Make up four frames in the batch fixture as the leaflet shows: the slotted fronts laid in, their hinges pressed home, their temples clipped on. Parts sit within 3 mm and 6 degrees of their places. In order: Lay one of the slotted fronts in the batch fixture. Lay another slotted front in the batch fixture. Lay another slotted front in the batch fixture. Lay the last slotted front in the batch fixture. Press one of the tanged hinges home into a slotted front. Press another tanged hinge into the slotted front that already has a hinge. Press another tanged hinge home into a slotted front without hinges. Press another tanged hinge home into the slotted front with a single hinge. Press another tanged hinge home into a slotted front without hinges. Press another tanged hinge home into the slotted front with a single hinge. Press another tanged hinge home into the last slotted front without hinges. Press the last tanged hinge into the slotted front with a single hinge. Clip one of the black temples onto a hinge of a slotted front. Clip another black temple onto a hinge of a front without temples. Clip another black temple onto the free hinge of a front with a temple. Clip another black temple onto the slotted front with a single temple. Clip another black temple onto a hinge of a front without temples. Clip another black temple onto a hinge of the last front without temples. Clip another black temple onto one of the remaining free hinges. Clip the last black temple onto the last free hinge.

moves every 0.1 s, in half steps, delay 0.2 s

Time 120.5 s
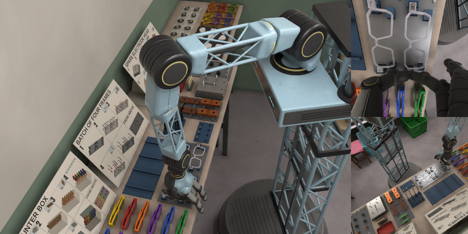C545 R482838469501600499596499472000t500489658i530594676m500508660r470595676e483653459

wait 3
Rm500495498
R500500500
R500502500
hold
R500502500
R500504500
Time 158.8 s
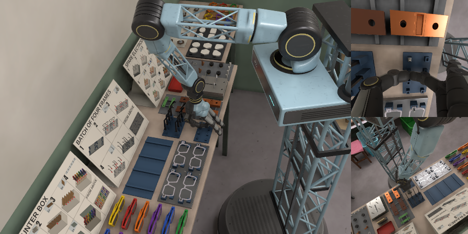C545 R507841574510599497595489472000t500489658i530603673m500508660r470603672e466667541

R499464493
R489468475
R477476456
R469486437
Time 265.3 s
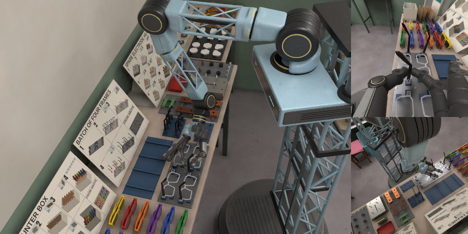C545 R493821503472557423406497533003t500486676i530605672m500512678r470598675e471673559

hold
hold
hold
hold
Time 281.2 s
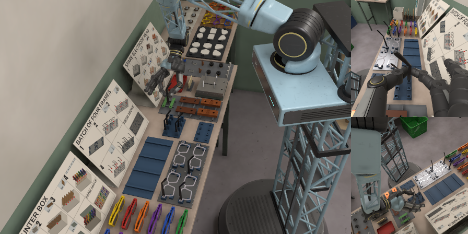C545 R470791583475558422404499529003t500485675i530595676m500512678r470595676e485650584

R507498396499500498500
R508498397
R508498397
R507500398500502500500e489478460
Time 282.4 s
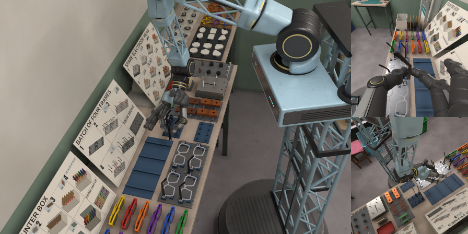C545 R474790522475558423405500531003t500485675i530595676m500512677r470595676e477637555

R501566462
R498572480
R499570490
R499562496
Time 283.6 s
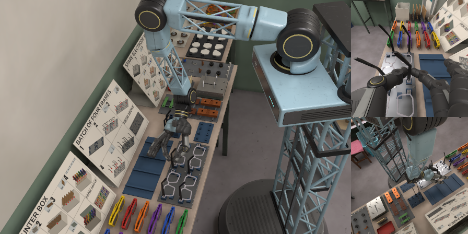C545 R475819509475558422405501531003t500485675i530595676m500512677r470595676e469666553

hold
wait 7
R500500500500502500500
R499502498
R500504497
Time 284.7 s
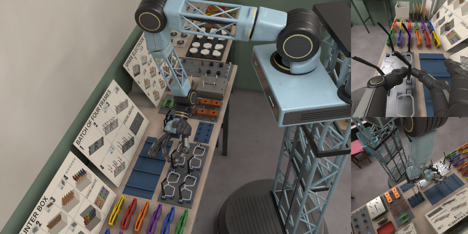C545 R475820509475558423405500531003t500485675i530595676m500512677r470595676e469667553

R499504496
R502504496501502502500
R500504497
hold
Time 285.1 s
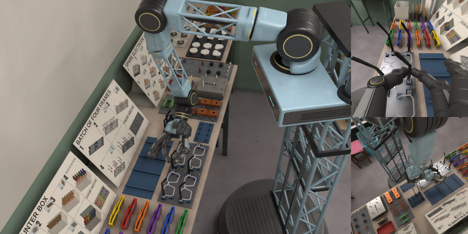C545 R474821509474558423405500532003t500485675i530595676m500512677r470595676e469668553

hold
hold
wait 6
R498500501
R498502501
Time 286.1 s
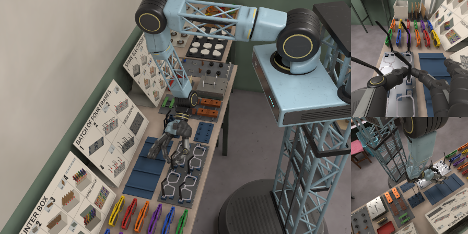C545 R474821508473558423406500533003t500485675i530595676m500512677r470595676e469668553

R498506501
R500508500
R500508500
R500506500
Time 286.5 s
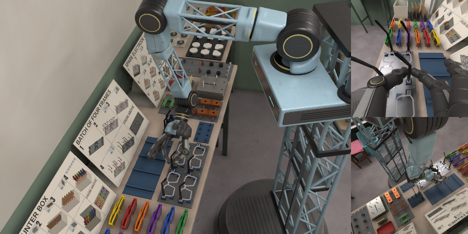C545 R474822508473558423406500533003t500485675i530595676m500512677r470595676e469669553

R500506500
R500506500
R500506500
hold
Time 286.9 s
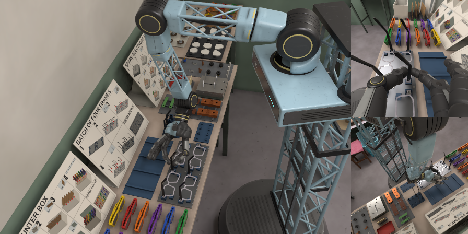C545 R474823508473558423406500533003t500485675i530595676m500512677r470595676e469670553

R502502499
R502504499
hold
R500504500
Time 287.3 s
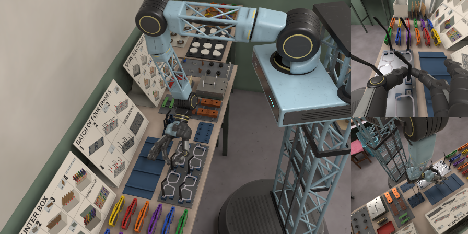C545 R474824508473558423406500533003t500485675i530595676m500512677r470595676e469671553

R500504500
R500506500
R500508500
hold
R500500500
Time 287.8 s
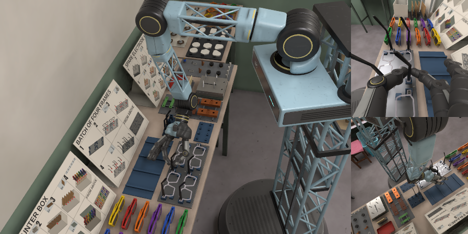C545 R474824508473558423406500533003t500485675i530595676m500512677r470595676e469671553

hold
hold
hold
hold
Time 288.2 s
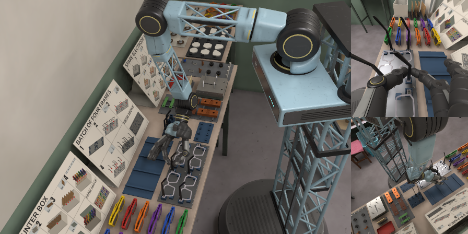C545 R474824509473558423406500533003t500485675i530595676m500512677r470595676e469671553

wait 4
R500500500
Rt500507497m500489495
R499500498t500502499m500496499
Rt500499500m500501500
hold
Rt500499500m500501500
Rt500499500
R502500499t500497500m500503500
Rt500492500i500510495m500508500r500510495
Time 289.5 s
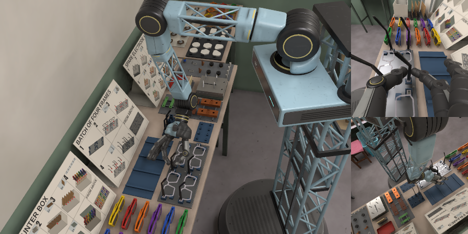C545 R474824508473558423406500533007t500484676i530595676m500514678r470595676e469671553

Rt500491500i500519489m500509500r500517491
Rt500494500i500520489r500517491
Ri500519487m500503500r500516489
Ri500512491r500514489
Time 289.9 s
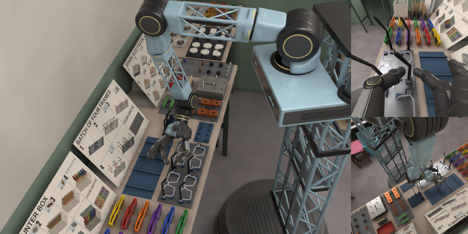C545 R474824508473558423406500533021t500477676i530606670m500521678r470606671e469671553

Ri500509493r500511491
Rr500508494
Ri500503497r500504497
hold
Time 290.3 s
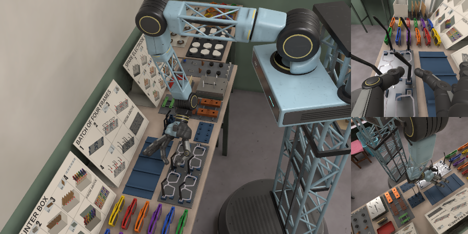C545 R474824508473558423406500533024t500475676i530623659m500522678r470622659e469671553

hold
R500496506i500501499r500501499
R502492511
R506488519
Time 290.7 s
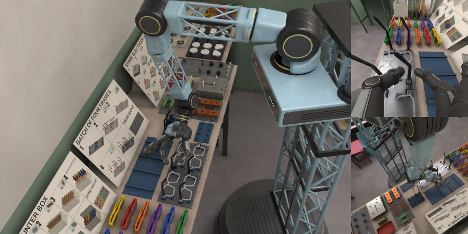C545 R474824508473558423406500533024t500475676i530624657m500522678r470623659e469671553

R508484522
R507472526
R507462526
R507450526
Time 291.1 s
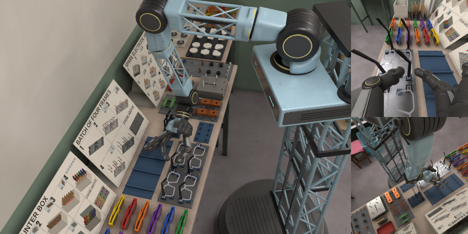C545 R475822512473558423406500533024t500475676i530625657m500522678r470623659e470669555

R507442523499498498500
R503434524
R504430529498496501500
R507432550498496501500
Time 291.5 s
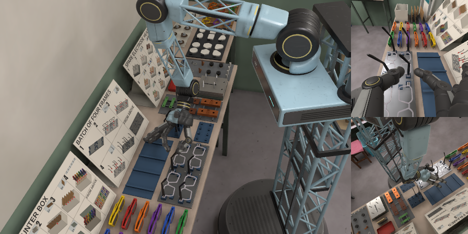C545 R477811517473558423406500533024t500475676i530625657m500522678r470623659e471660557

R509442571
R509466593
R510490600497496500500
R510504606
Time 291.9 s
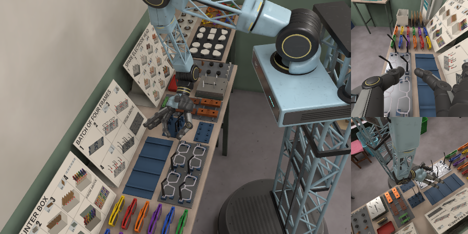C545 R478798528474558423405499531024t500475676i530625657m500522678r470623659e475647560

R509506604499496498500
R510502606500496500500
R508500607
R510500608
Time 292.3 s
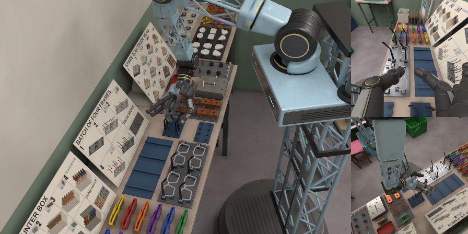C545 R480798549476557422404500529024t500475676i530625657m500522678r470623659e479649570

R508502607
R509510604
R508520594
R507544571500500500500
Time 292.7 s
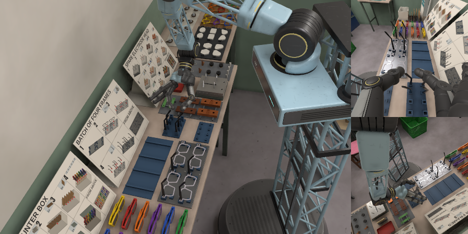C545 R482799571477557421404500528024t500475676i530625657m500522678r470623659e483652580

R503564543
R500574516
R497568500
R496560493
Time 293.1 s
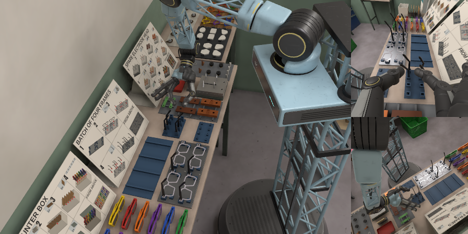C545 R483808584477557421404500528024t500475676i530625657m500522678r470623658e486663589

R496554493
R499546496
R499536496
R499526496
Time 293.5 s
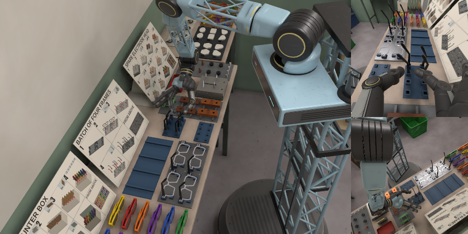C545 R482820583477557421404500528024t500475676i530625657m500522678r470623658e486675590

R502518493
R502510496
hold
hold
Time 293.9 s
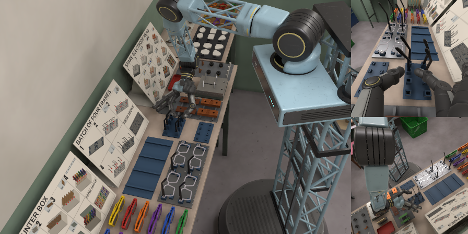C545 R483825582477557421404500528024t500475676i530625657m500522678r470623658e486680591

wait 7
R499502496
R498506491
R495510486
R495510483
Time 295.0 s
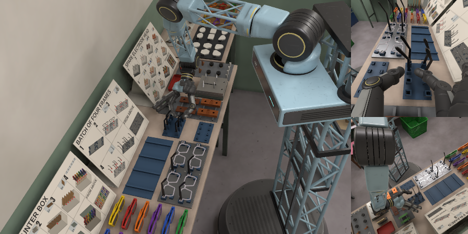C545 R482825582477557421404500528024t500475676i530625657m500522678r470623658e486680590

R497510481
R497510481
R497510481
R498508486
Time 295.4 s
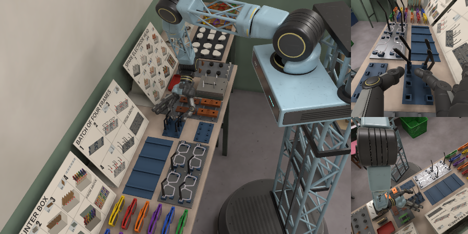C545 R482827579477557421404500528024t500475676i530625657m500522678r470623658e485682589

R499506490
hold
hold
R500500500
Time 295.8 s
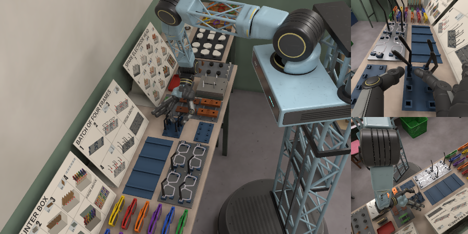C545 R481829576477557421404500528024t500475676i530625657m500522678r470623658e485683588

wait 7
R499500498
R497502497t500503500i500498502m500495499r500500499
Rt500501500i500500501m500499500r500502498
Rt500504500m500496500r500502498
Rt500504500m500496500
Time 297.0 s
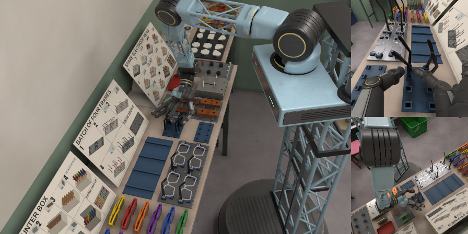C545 R481830575477557421404500528021t500476676i530624657m500521678r470622660e484683588

Rt500504500m500496500
Rt500504500m500496500
Rt500504500m500496500
Rt500504500m500496500
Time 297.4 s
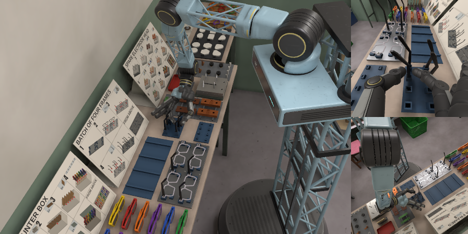C545 R481830575477557421404500528013t500480676i530624657m500517678r470622660e484683588

Rt500504500m500496500
Rt500504500m500496500
Rt500501500m500499500
Rt500503499i500497502m500494498r500501499
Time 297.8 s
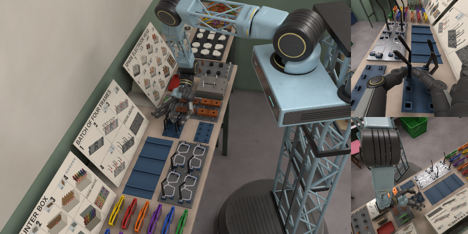C545 R481830575477557421404500528006t500484676i530624657m500513678r470622660e484683588

Rt500505497i500493506m500490495r500497502
Rt500506497i500493506m500489495r500493506
Rt500507497i500492506m500489495r500492506
Ri500492506m500490496r500494504
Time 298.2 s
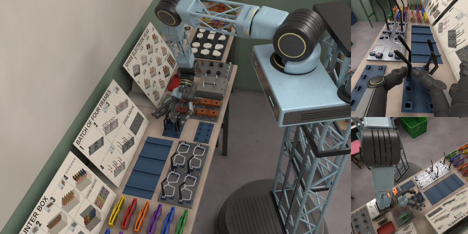C545 R481830575477557421404500528004t500485675i530620661m500512678r470618663e484683588

Ri500492506r500495503
Ri500492505r500494504
Ri500492505r500492505
Ri500492505
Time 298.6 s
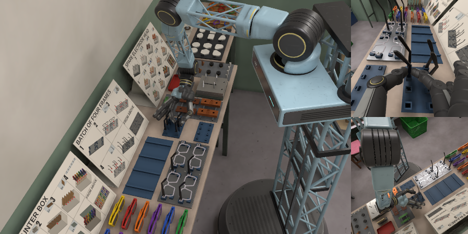C545 R481830575477557421404500528004t500485675i530612667m500512677r470610669e484683588

R500496500t500509496i500492505m500486494
R500492500t500510497i500493504m500485494r500497501
R500484500i500496502r500498501
R500478497r500497501
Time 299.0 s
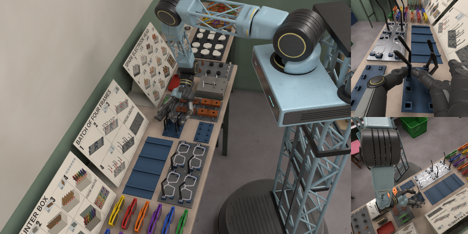C545 R481829575477557421404500528003t500485675i530602673m500512677r470603673e484683588

R502470499t500510496i500498500m500484493r500496502
R500462500
R505458506i500497501r500496502
R512458511
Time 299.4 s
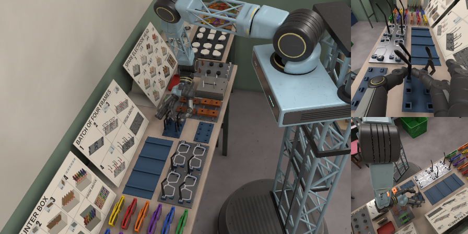C545 R481824575477557422404499528003t500486676i530598675m500512678r470599675e484679587

R516454515
R516446515e508454506
R512434511e508442503
R507424505
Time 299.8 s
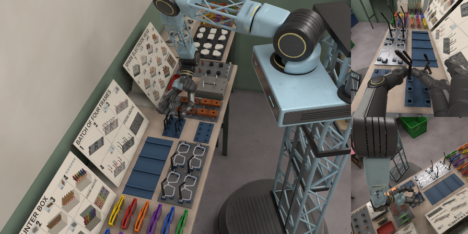C545 R483815577476557422404499528003t500486675i530596676m500512678r470596676e484671587

R502414499
R500412494
R505422472
R512446441
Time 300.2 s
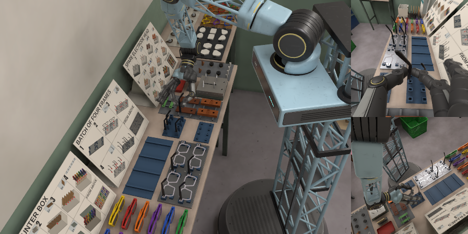C545 R484800578476558422404499529003t500486675i530596676m500512678r470596676e485658586

R519472412
R518486399
R517494398500502500500
R518496396
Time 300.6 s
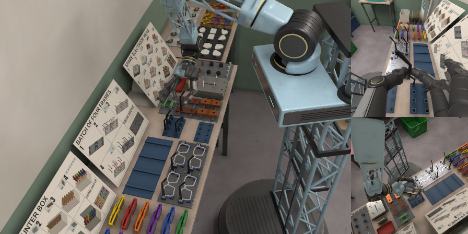C545 R487790566476558422404499528003t500486675i530596676m500512678r470596676e484645579

R521500397
R518500396500500500500
R517500395500502500500
R518498396
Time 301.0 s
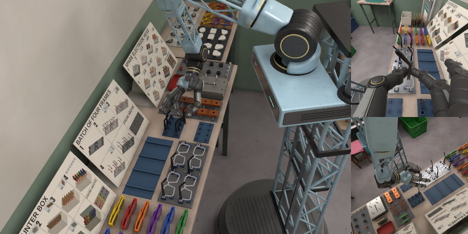C545 R490790545475558422405499530003t500486675i530596676m500512678r470596676e481641571

R521502399500502500500
R522510404
R520530419498502501500
R514550440
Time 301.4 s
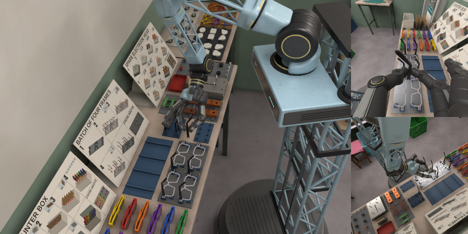C545 R494790524474558423405499531003t500486675i530596676m500512678r470596676e478640563

R508566467
R504570486
R499566496
R496562498503500500500
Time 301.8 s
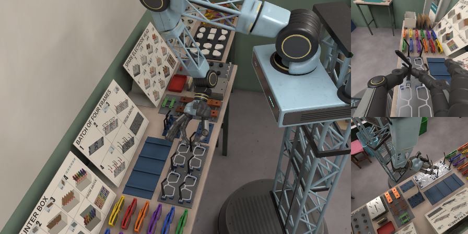C545 R496800513473557422405499532003t500486675i530596676m500512678r470596676e474651560

R494556500
R497550500
R498540501
R498532501
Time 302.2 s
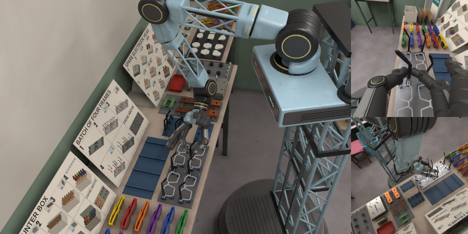C545 R496813513473557423405498531003t500486675i530596676m500512678r470596676e472664561

R499526498
R500520497
R502512499
hold
